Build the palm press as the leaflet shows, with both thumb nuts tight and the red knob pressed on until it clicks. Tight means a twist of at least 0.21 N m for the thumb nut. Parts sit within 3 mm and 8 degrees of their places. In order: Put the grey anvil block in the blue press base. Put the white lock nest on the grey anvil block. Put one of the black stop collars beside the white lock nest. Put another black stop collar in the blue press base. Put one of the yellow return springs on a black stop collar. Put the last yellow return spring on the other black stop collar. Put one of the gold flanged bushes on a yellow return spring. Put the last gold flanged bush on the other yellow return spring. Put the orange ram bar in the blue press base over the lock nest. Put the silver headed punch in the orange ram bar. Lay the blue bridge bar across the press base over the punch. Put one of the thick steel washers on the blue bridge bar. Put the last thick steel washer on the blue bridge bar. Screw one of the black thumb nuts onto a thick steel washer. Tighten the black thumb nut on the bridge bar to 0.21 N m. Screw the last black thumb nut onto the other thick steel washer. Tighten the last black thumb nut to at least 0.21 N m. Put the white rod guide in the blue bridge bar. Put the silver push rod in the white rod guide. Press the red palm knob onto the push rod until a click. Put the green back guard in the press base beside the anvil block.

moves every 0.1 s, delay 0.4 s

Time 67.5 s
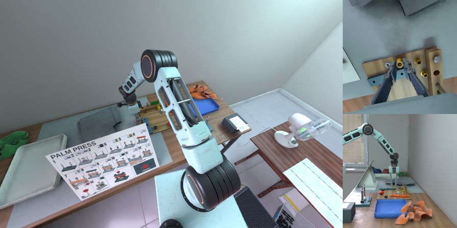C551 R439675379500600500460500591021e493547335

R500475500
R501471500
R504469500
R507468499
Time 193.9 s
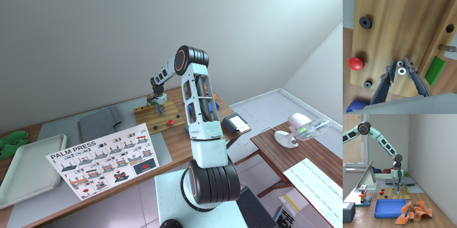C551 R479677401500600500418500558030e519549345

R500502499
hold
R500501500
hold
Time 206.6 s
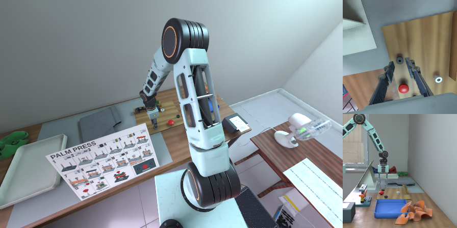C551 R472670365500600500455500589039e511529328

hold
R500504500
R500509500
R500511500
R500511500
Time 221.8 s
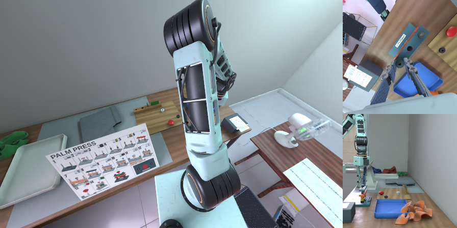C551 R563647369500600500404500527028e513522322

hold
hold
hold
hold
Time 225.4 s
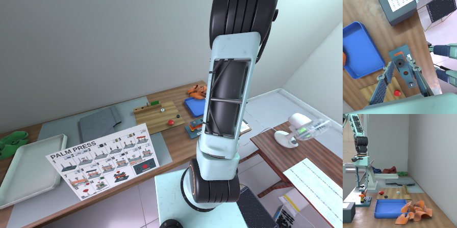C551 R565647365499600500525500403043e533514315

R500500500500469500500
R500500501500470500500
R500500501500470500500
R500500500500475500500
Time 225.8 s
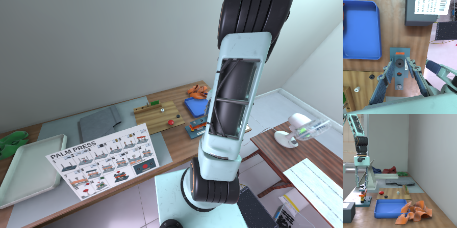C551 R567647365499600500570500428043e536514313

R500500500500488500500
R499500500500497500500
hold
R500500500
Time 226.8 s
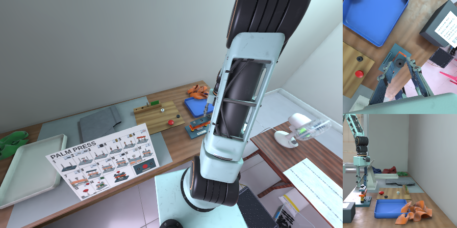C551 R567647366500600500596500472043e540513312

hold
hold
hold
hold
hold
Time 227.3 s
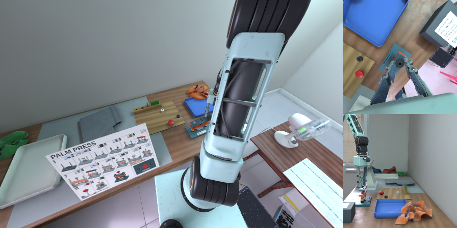C551 R567647366500600500596500472028e540513312

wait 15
R500500500500508500500
R500500500500523500500
R500500500500535500500
R500500500500539500500
R500500500500540500500
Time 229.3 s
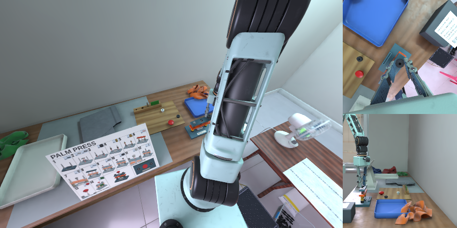C551 R567647366500600500596500471028e540513312

R500500500500539500500
R500500500500539500500
R500500500500539500500
R500500500500540500500
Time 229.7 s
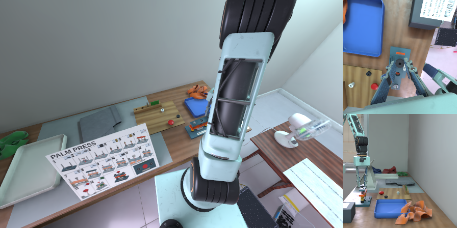C551 R567647365500600500568500427028e537514313

R500500500500540500500
R500500500500539500500
R500500500500539500500
R500500500500539500500
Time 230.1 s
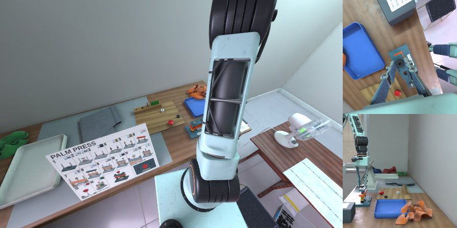C551 R565647365499600500523500403028e533514315

R500500500500540500500
R500500500500540500500
R500500500500539500500
R500500500500539500500
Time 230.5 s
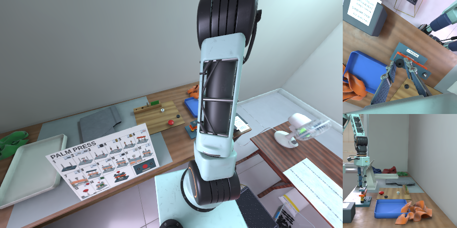C551 R564647365499600500458500409028e528516317

R500500500499539500500
R500500500499539500500
R500500500500540500500
R500500500500539500500
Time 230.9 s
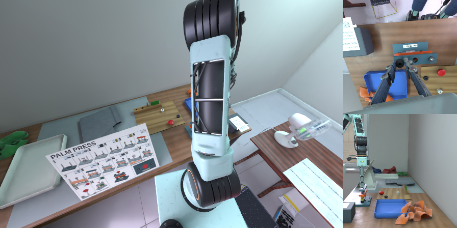C551 R563647366499600501414500449028e523517318

R500500500500531500500
R500500500500516500500
hold
hold
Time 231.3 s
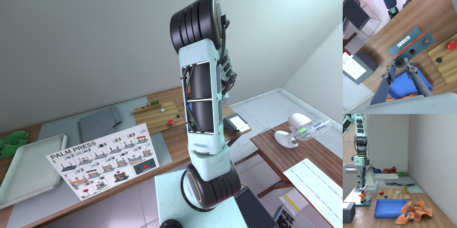C551 R563647368500600501400500507028e517520321

R500500500500500500515
hold
hold
hold
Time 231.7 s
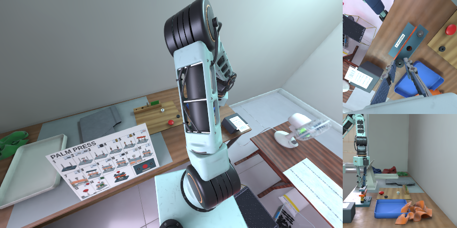C551 R563647368500600501404500528028e514522322

hold
hold
hold
hold
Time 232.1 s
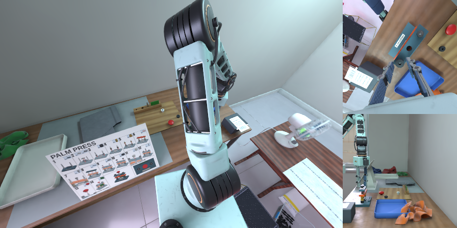C551 R563647368500600501404500528043e514522322

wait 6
R500500500500494500500
R500500500500482500500
R500500500500473500500
R500500500500470500500
R500500500500470500500
R501500500500469500500
R500500500500469500500
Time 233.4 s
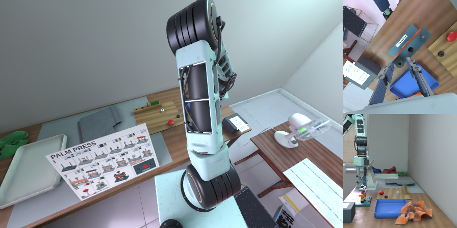C551 R563648368500600501401500510043e515521321

R500499500500470500500
R500500500500470500500
R500500500500469500500
R500500500500469500500
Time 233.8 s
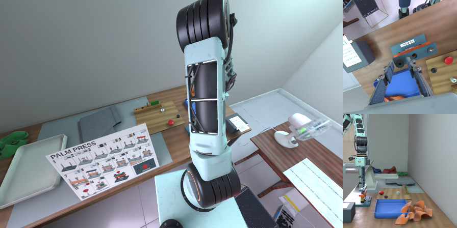C551 R563648367500600500405500470043e520519320

R500500500500469500500
R500500500500470500500
R500500500500470500500
R500500499500469501500
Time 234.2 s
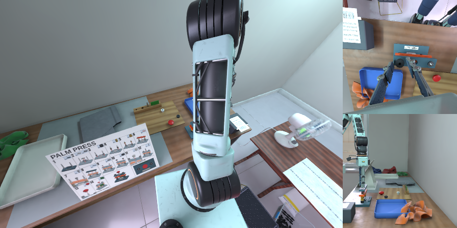C551 R563648366500600500428500431043e524517318

R500500500500469501500
R500500500500470500500
R500500500500470500500
R500500500500470500500
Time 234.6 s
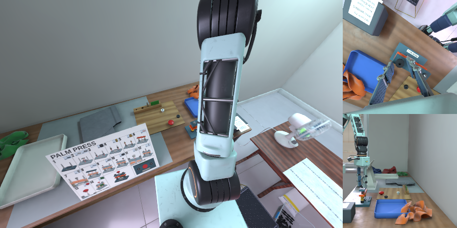C551 R564648365500600500473500404043e528516316

R500500501500469500500
R499500500500470500500
R500500500500470500500
R500500500500470500500
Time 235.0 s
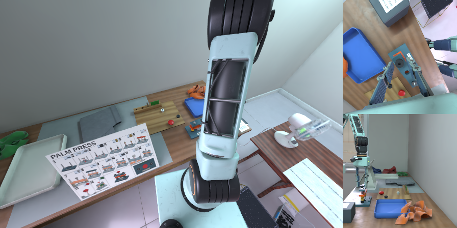C551 R565648365499600500513500401043e532515315

R500500500500469500500
R500500500500469500500
R500500500500469500500
R500500500500470500500
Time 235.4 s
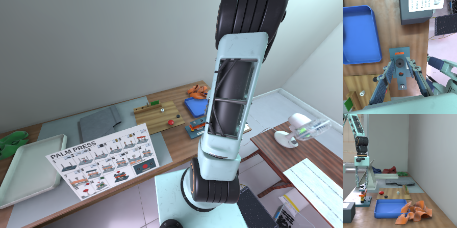C551 R566648365500600499560500420043e535514314

R500500500500476500500
R500500500500488500500
R500500500500497500500
hold
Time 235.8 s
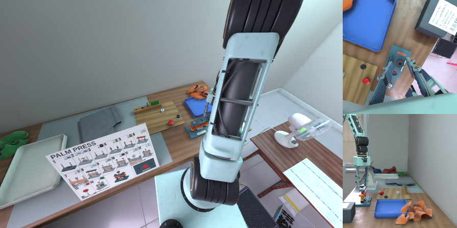C551 R567648366500600499588500452043e539513313

hold
hold
hold
hold
R500500500500500500460
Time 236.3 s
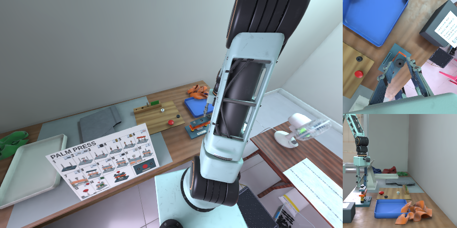C551 R567648366500600499596500472043e540513312

R500500500500500500460
R500500500500500500460
hold
hold
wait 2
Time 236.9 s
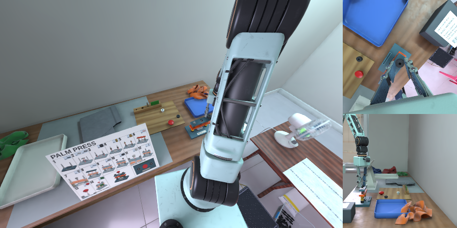C551 R567648366500600499596500472029e540513312

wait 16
R500500500500508500500
R500500500500523500500
R500500500500535500500
R500500500500539500500
R500500500500539500500
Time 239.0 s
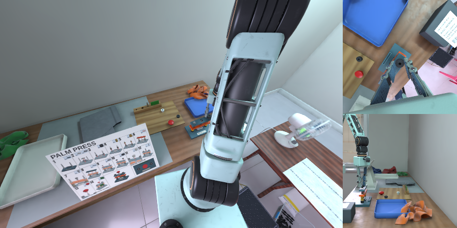C551 R567648366500600499596500471028e540513312

R500500500500539500500
R500500500500539500500
R500500500500539500500
R500500500500539500500
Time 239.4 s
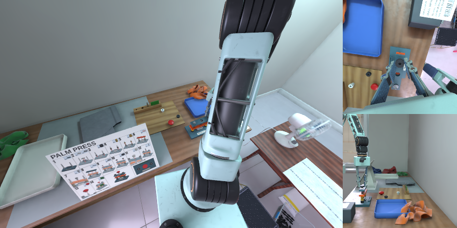C551 R567648365500600499568500427028e537514313

R500500500500540500500
R500500500500540500500
R500500500500540500500
R500500500500539500500
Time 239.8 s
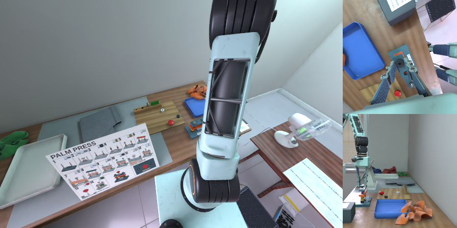C551 R565648365499600499516500401028e533515315

R500500500500539500500
R500500500500538500500
R500500500500538499500
R500500500500540500500
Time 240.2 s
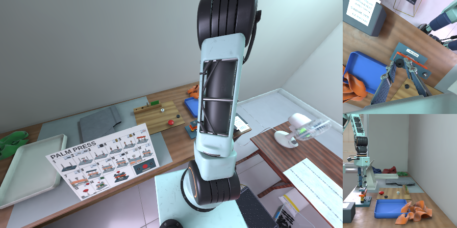C551 R564648365499600500464500407028e528516317

R501500500500540500500
R500500500499539500500
R500500500499539500500
R500500500500539500500
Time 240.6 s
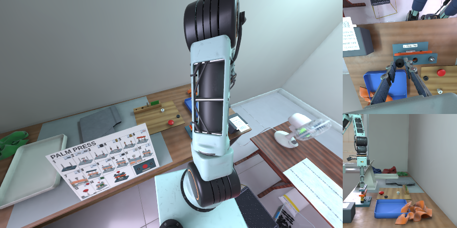C551 R563648366499600501414500449028e523517319

R500500500500532500500
R500500500500516500500
hold
hold
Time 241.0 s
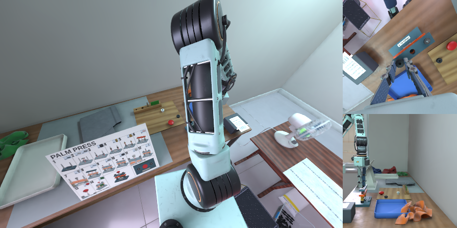C551 R563648368499600501400499507028e517520321

R500500500500500500515
hold
hold
hold
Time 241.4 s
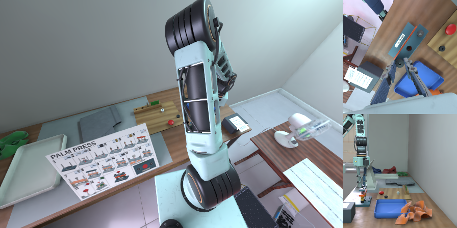C551 R563648369500600501404499528028e514522322

hold
hold
hold
hold
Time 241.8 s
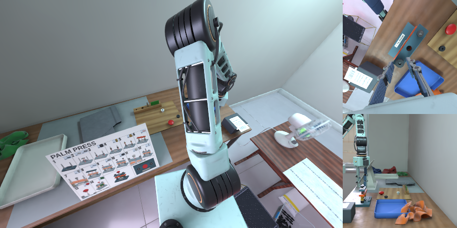C551 R563648369500600501404499528043e514522322

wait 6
R500500500500494500500
R500500500500482500500
R500500500500473500500
R500500500500470500500
R500500500500469500500
R500500500500469500500
R500500500500470500500
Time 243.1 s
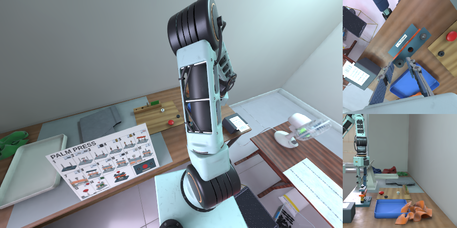C551 R563648368499600501401499511043e515521321

R500499500500470500500
R500500500500470500500
R500500500500470500500
R500500500500470500500
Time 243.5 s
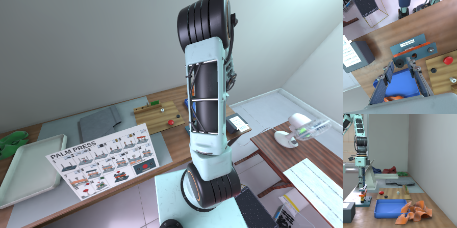C551 R563648367499600500405499470043e520519320

R500500500500470500500
R500500500500470501500
R500500500500470501500
R501500499500470500500
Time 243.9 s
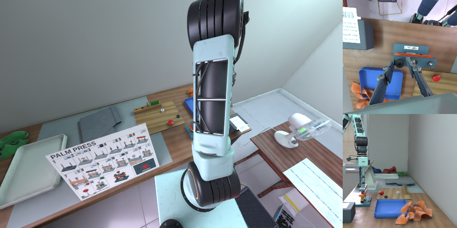C551 R563648366499600500428500430043e524517318

R500500499500469500500
R499500500500469500500
R500500500500470500500
R500500500500470500500
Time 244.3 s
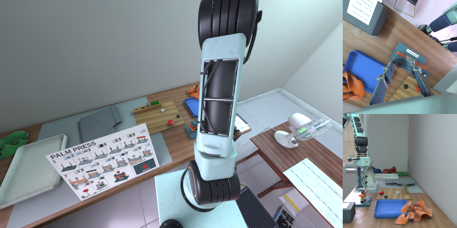C551 R564648365499600500466499406043e528516317

R500500500500469500500
R500500501500470500500
R500500500500470500500
R500500500500470500500
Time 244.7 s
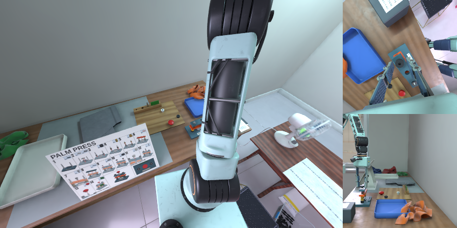C551 R565648365499600499518499402043e532515316

R500500499500470500500
R500500500500470500500
R500500500500470500500
R500500500500470500500
